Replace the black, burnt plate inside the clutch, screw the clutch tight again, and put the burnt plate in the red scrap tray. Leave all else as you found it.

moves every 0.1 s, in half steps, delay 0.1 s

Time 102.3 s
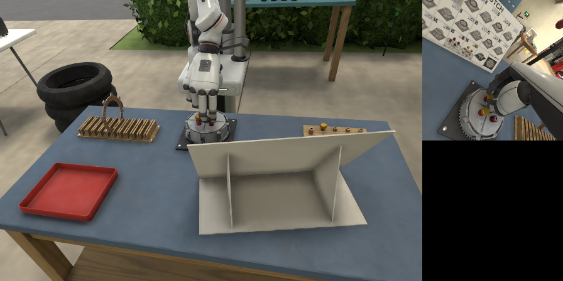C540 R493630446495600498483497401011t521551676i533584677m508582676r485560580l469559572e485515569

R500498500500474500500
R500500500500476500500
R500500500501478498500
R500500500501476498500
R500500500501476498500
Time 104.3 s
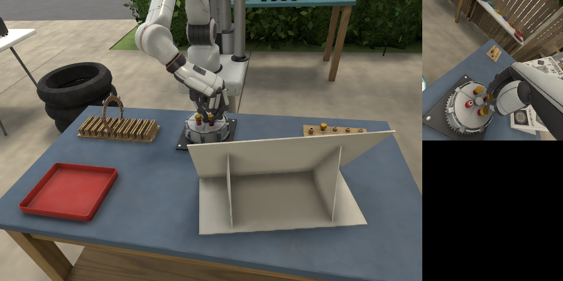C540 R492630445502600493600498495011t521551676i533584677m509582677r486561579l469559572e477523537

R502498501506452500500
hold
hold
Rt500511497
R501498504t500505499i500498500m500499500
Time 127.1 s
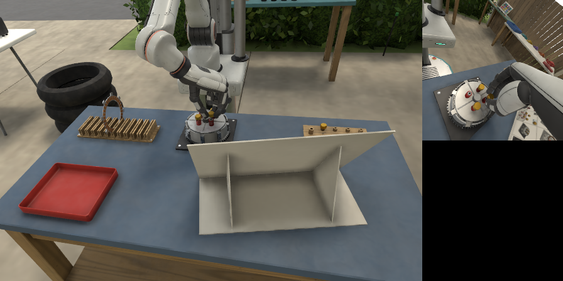C540 R492627444501600500593499536012t521551676i533585678m509584678r486561580l469559572e477530524

R537466503500522500500i499495499m500495498
R567480506500534500500t501510497i499495498m500494498
R592494507499544502500t501511497i499494498
R605500507498550501500
R608506508496552499500
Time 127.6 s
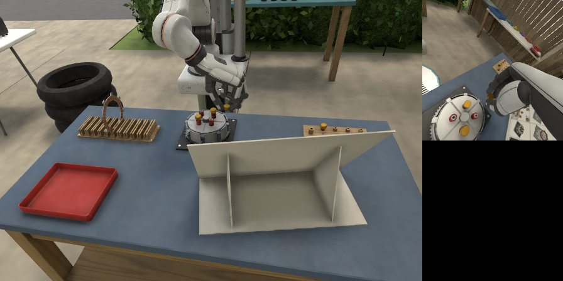C540 R508621444499600501600501507011t522551676i533584677m509583678r486561580l469559572e481525533

R606508507496552499500m500494497
R608510508497554497500
R608512508495554496500
R604512509494552498500
R602510508496550499500
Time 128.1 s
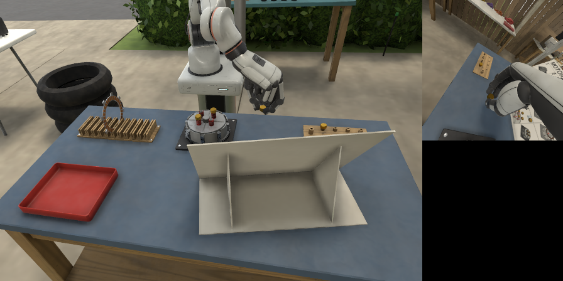C540 R537624445499600501591501459011t522551676i533584677m509583678r486561580l469559572e489520545

R590508507496544499500
R575508506494536498500
R569508506494534498500
R563506505496532499500
R557506505496528499500
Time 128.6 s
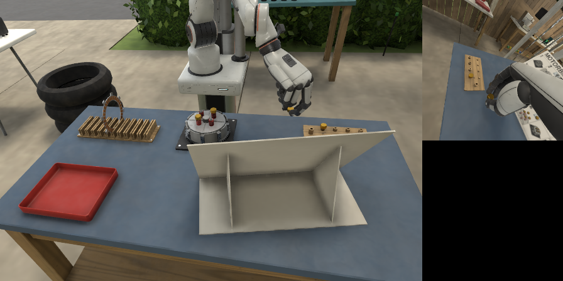C540 R560627445499600501570501428011t522551676i533584677m509583677r486561580l469559572e494519550

R553506504496524499500
R551506505498524499500
R551504505498524499500
R553504504498524499500
R551506503498524501500
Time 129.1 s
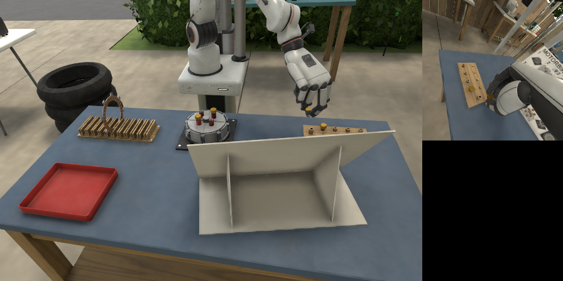C540 R574629446500600500551500414011t522551676i533584677m509583677r486561580l469559572e500520549

R551506503498526501500
R557506505498530499500
R572510503498536499500
R580516504498538499500
R568534504498526501500
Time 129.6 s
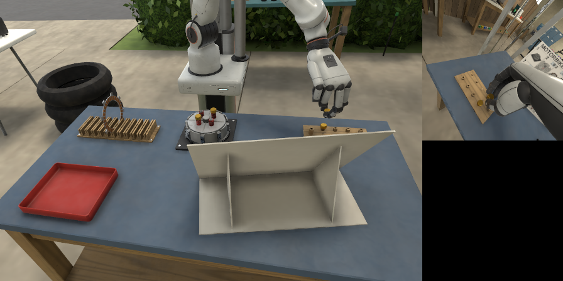C540 R592632446500600501524500403011t522551676i533584677m509583677r486561580l469559572e511524545

R545548503498510501500
R520548502498502499500
R506538502
R497522503
hold
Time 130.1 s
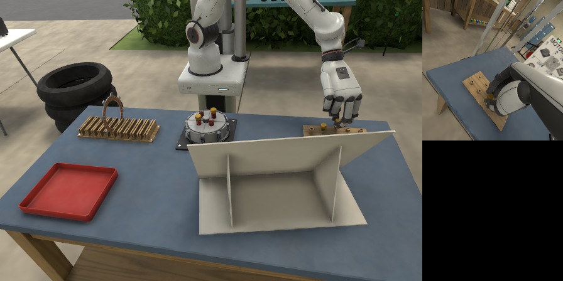C540 R600643446500600500516500401011t522551676i533584677m509583677r486561580l469559572e522530539

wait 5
R498498501
hold
hold
R496500501
R496502501
R496506501
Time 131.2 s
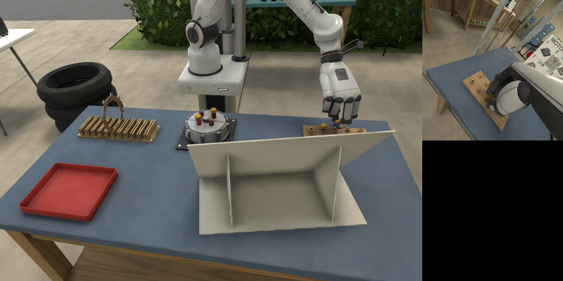C540 R600644446500600499516499401011t522551676i533584677m509583677r486561580l469559572e522530539

R498506501
R498506501
R498506501
R498506501
R499506502
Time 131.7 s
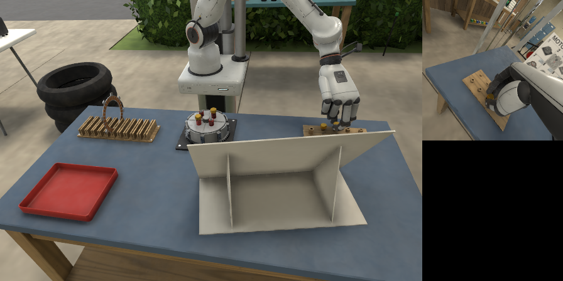C540 R600646446500600500516500401011t522551676i533584677m509583677r486561580l469559572e522531539

R499506502
R498506501
R498504501
R498504501
R499504502
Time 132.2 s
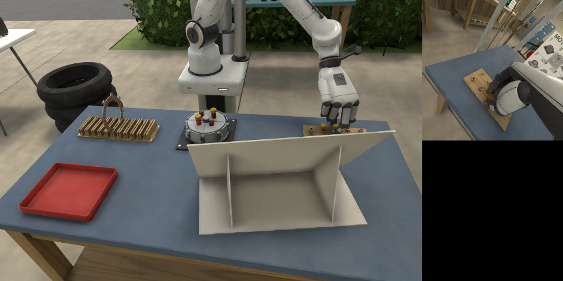C540 R600648446500600499516499401011t522551676i533584677m509583677r486561580l469559572e523531538

hold
R498498501
hold
hold
hold
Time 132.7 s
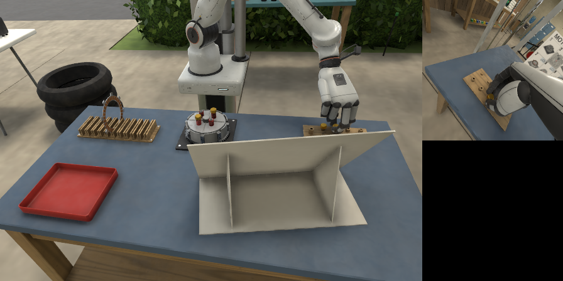C540 R600648446500600499516499401011t522551676i533584677m509583677r486561580l469559572e523531538

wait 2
Rt501509498i499496499m500496499
Rt500503499i500498499m500498499
Rt500499500i500501500m500501500
R499500502i500501500
Rt500499500i500502500m500502500
Rt500499500i500502500m500502500
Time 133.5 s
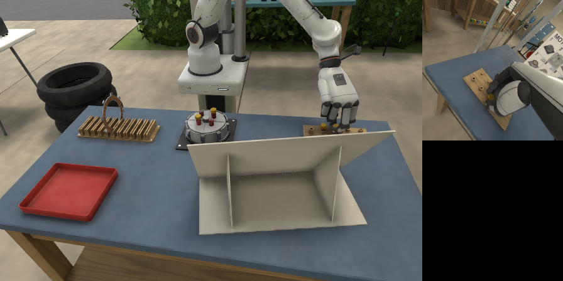C540 R600648446500600499516499401015t522549676i534585678m509584677r486561580l469559572e523531538

Rt500499500
hold
R498496501i500499500
R498486501t500499500m500501500r500499502l500499502
R498474501t500498500i500500501r500500505l501496504
R499468502i500501500r500500505l501497507
R499468502i500501500m500501500r500500505l501499505
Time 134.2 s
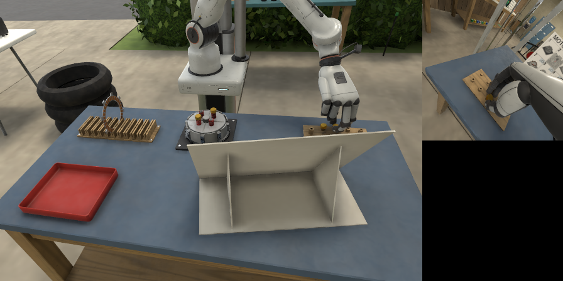C540 R600646446500600499516499401018t522547676i534586678m509587677r486560582l469557574e522531539

R499480502t500499500r500496506l501500503
Rr500496506l501500502
Rr500498505l500500502
R498498499l500500502
R498496499r500500502l500500503
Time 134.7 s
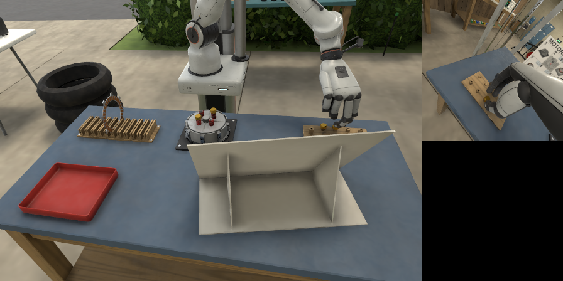C540 R600642446500600499516499401021t521546676i534587678m509588677r486557592l470556581e521530540

R491482501500506500500
R483466501500512500500l501500502
R462464501500536500500
R437474500500562500500
R423480499500576500500
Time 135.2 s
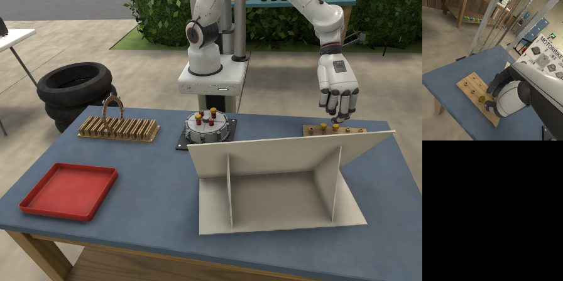C540 R595637446500600500503500400021t521546676i534587678m509588677r486557594l470556584e519528542

R416482500499580502500
R416486500499580504500
R414486501501582504500
R415486499501582502500
R416486500501580502500
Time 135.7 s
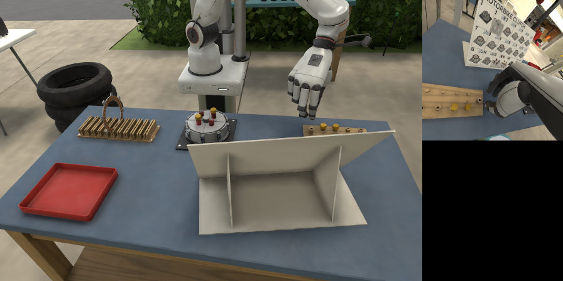C540 R574632446502600499434500424021t521546676i534587678m509588677r486557594l470556584e520529541

R416486500503580505500
R416486500503582503500
R416488500503580503500
R414486501503582503500
R416486500501582502500
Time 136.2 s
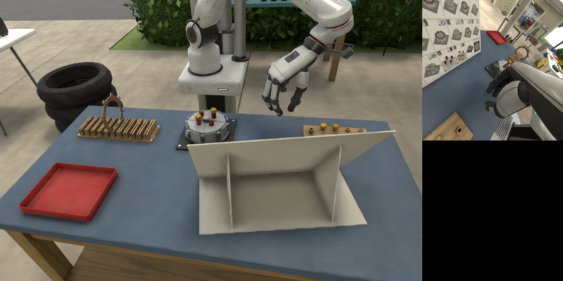C540 R552628447501600499400501491021t521546676i534587678m509588677r486557594l470556584e520533531

R416488500501580502500
R413486498502582501500
R414486501502582501500
R414486501502582501500
R416486500502580501500
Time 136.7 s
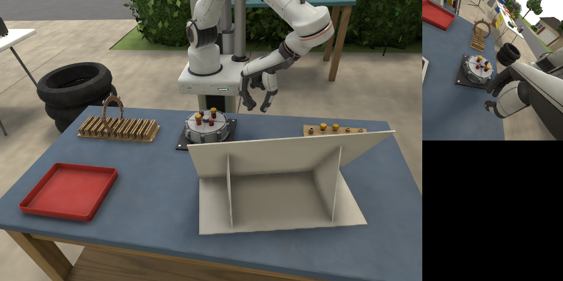C540 R529624447501600498422502562021t521546676i534587678m509588677r486557594l470556584e512537521

R413486498502582501500
R412488500502582501500
R414488501502580499500
R414488501501580498500
R413490503500580500500
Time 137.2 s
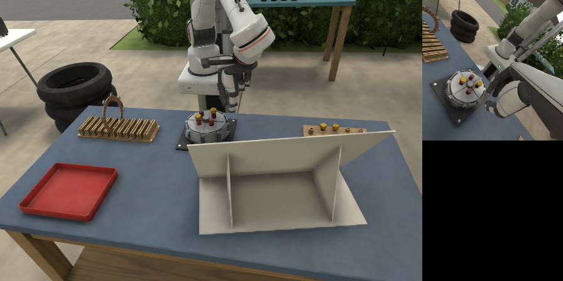C540 R507621446500600499487501599021t521546676i534587678m509588677r486557594l470556584e497538514

R415494503500578500500
R418498502500578500500
R425502500499570498500
R449514501499544498500
R472524502498520499500
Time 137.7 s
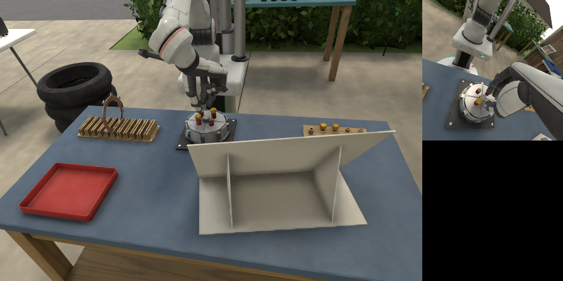C540 R485620447500600500557500582021t521546676i534587678m509588677r486557594l470556584e480535517

R493520502
hold
R499498502
hold
R499500502
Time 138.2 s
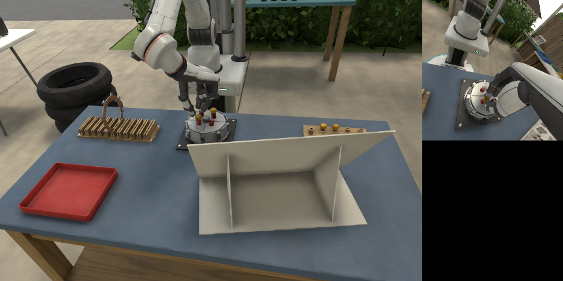C540 R481624447500600500564500577021t521546676i534587678m509588677r486557594l470556584e477535517

R499508502
R499516502
R499520502
R499520504
R499520504
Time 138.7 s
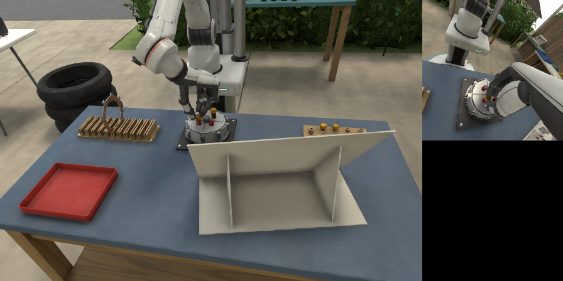C540 R481627446500600500564500577021t521546676i534587678m509588677r486557594l470556584e477535516

R499518502
R499510502
hold
hold
Rt500501500i500498500m500499500
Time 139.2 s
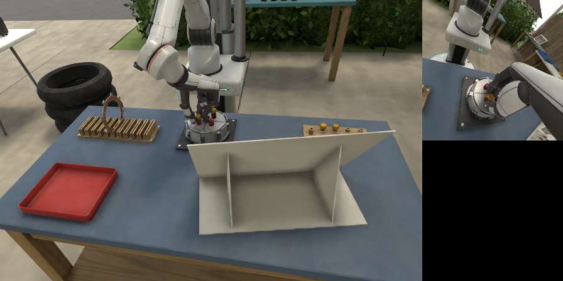C540 R481631447500600500564500577021t521546676i534587678m509588677r486557594l470556584e477536516

Rt500504500i500496500m500496500
Ri500496500
Rt500504500i500495500m500496500
Rt500499500i500501500m500496500
Rt500503499i499498499m500499499
Rt501514495i498493497m500495497r500501497l500500498
Rt502519494i498490497m499493496r500500496l501500496
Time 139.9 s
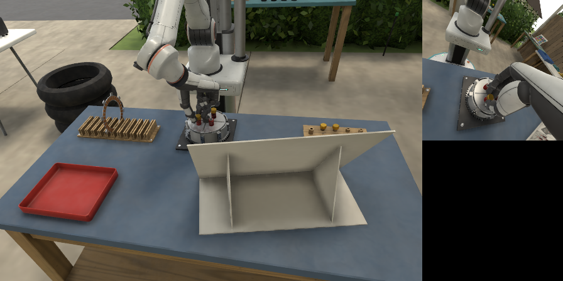C540 R481631447500600500564500577014t521548676i534584678m509583678r486557594l470556584e477536516

Rm499492497r500500496l501501496
Rr500500496l501501496
Rr500500496l501501497
Rr500501496l500501497
Rr499501496l500501497
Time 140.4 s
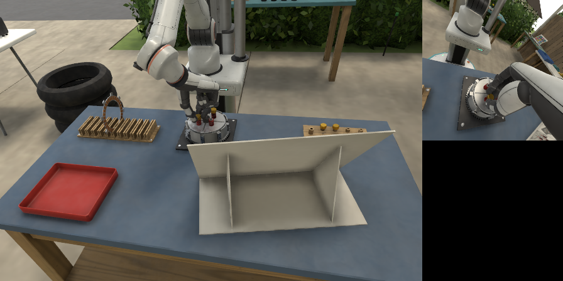C540 R481631447500600500564500577011t521551676i533583678m508582677r486557587l470557578e477536516

R499498502500496500500
R499498502500460500500r500501496l500501497
R501498502500420500500
R501498502499400502500t501518494i499491497l500501498
R501498502499390502500t498520493i498489496m500494497r499502498
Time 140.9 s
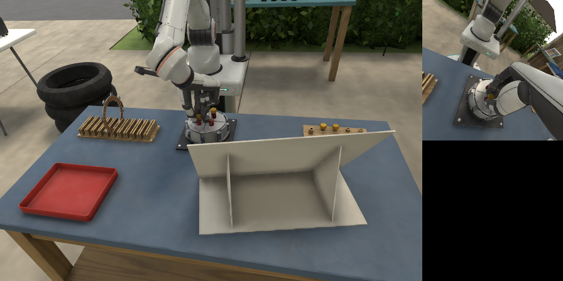C540 R482631447501600499539500592010t524551676i533583678m508581677r486559581l469559574e480538513

R499498504501388502500t496522492i498487495m500494497l500501499
R497498503501390502500t494523491i497485494r499502499
R497498503501392502500t493523491
R496498505501392504500i497486495
R498498506499392504500
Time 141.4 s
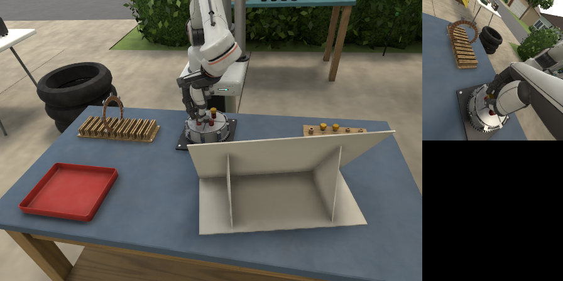C540 R482631447502600499440502580009t523552676i534582677m508581677r485561580l469560572e492532520

R498498506499392502500i498490496m501491496
R496498505499392502500
R494498505499394502500
R494498505498396499500
R494498505498402499500
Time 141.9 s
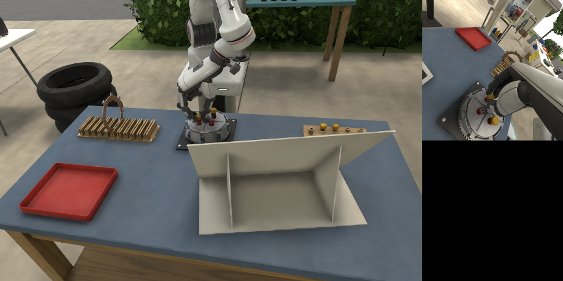C540 R482631447500600501401500489009t521551676i534580677m509582677r485561580l469560572e492520545

R494498505498408499500
R494498505499418498500
R493500504497424497500
R493500502497440497500
R493498502497460497500
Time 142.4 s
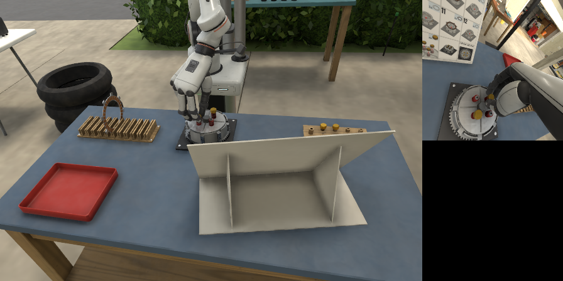C540 R482631448499600501443501418009t521551676i534580677m509582677r485561580l469560572e486515566

R494500500499472498500
R494500500499474498500
R494500500499474498500
R496500501499474498500
R496500501499474498500
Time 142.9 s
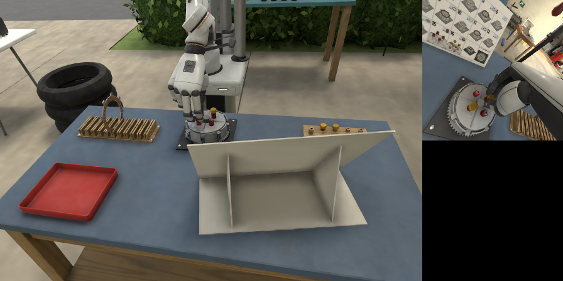C540 R482630448499600500473500404009t521551676i534581677m509582677r485561580l469560572e485515571

R494500500499474496500
R494500500501474496500
R494500498501474498500
R496500499499476498500t501523491i497490497
R496500499499474496500
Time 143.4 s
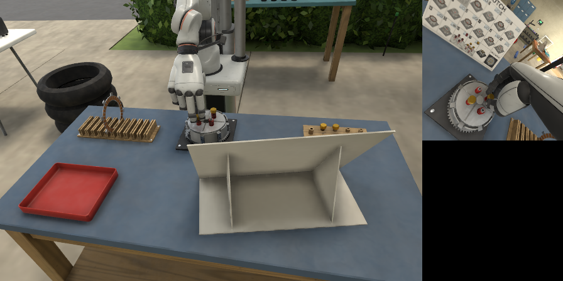C540 R482630448499600500499500400009t521551676i534581677m509582677r485561580l469560572e485515570

R494500498501474496500
R496500499501476496500
R496500499499476496500
R497500497499470496500
R497498497501460498500
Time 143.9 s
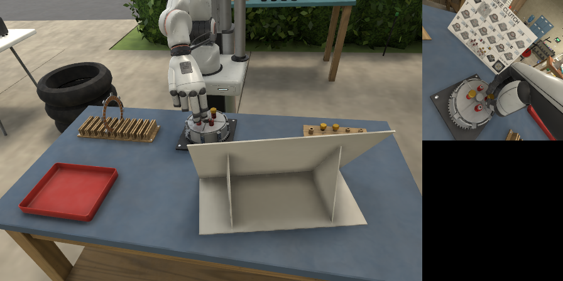C540 R481630448499600500524500403009t522552675i534581677m509583677r485561580l469560572e484515567

R497498497501452498500
R497498497501448496500
R497498497501440496500
R497498495501426496500
R499498496503412497500
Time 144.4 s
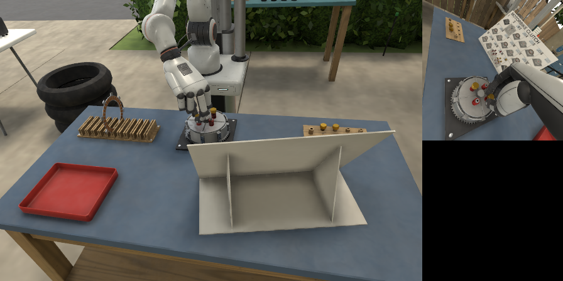C540 R481630448499600499566500425009t522552675i534581677m509582677r485561580l469560572e480517557

R499498496503400497500
R499498496503396497500
R501498496505394497500
R501498496505400497500
R501498496505438497500
